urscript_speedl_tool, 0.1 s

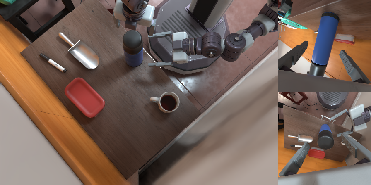R -18 876 348, 0 100 0, 97 0 -26, 104. L 45 1048 322, -94 35 2, -1 1 -100, 104. Camera 1178, 0 99 15, 100 0 0

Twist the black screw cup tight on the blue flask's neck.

speedl(in_tool([0.004, 0.005, -0.006, 0.00, 0.00, 0.00]), a=5) # right
rq_move(0) # right
speedl(in_tool([0.011, 0.002, -0.049, 0.00, 0.00, 0.00]), a=5) # left
rq_move(0) # left
